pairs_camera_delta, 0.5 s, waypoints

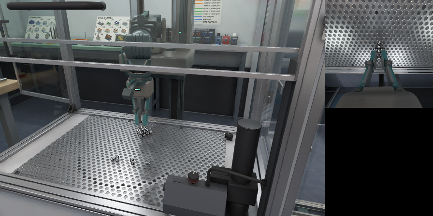R -66 37 730, 0 92 40, -97 -9 21, 11. Camera 382, 0 -92 -39

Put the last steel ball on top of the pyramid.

position x=+0 y=+15 z=+6 grip=+8
